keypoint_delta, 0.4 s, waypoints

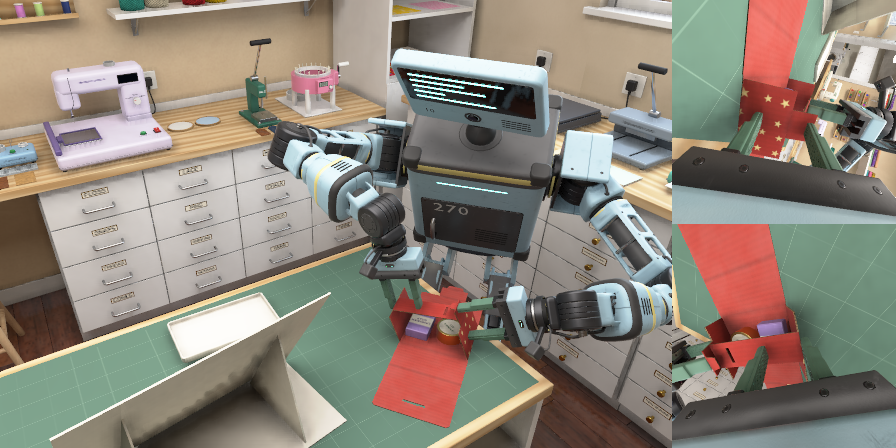R 142 728 892, 27 96 -10, -88 29 37, 46. L 267 737 841, -84 42 35, -39 -91 16, 59. Base. Camera 798, 0 51 86, 100 1 0

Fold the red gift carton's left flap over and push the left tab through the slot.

R499501500498499501507498498 L490505503502493502494487505 B500500500
